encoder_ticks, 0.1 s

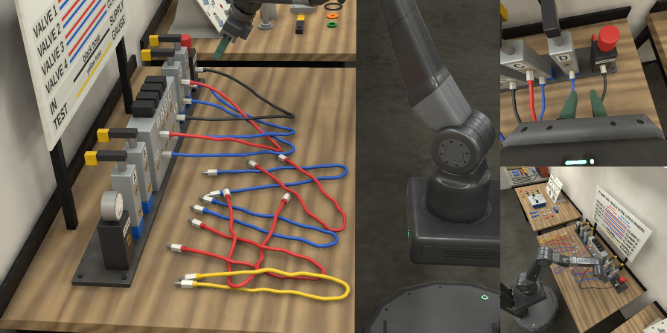R joints 25 39 58 12 55 -24, 673 -312 156, 50 -5 -86, -8 -100 1, 25. Torso joints 324. Base. Camera 302 1563 1025, 13 -83 -54, -99 -13 -5
2330,2486,2705,2181,2677,1771,25,324,0,0,2048

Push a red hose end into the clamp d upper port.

2282,2414,2813,2130,2628,1877,25,324,0,0,2048
